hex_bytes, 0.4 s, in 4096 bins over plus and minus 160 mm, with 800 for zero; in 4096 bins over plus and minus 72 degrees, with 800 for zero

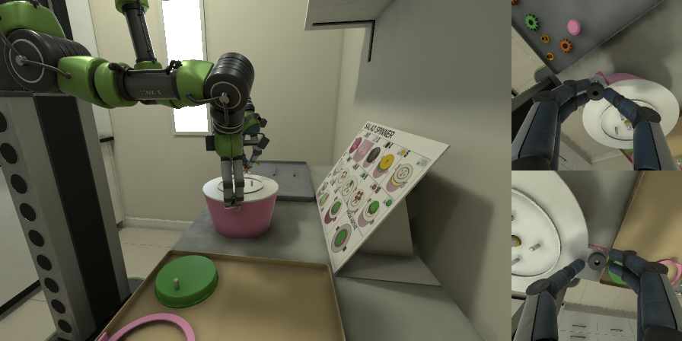R -56 201 473, 1 100 -6, 24 -6 -97, 34, tips 0 -26 145, 12 25 146, -12 25 146. L -31 185 700, -4 100 4, 68 6 -73, 17, tips 0 17 145, 12 -17 146, -12 -16 146. Base. Camera 336, 0 29 96, 100 1 0

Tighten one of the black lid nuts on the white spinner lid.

800800800800800800BB3800800800800800800800800800811810871800800800FBE800800800800800800800800800800800800
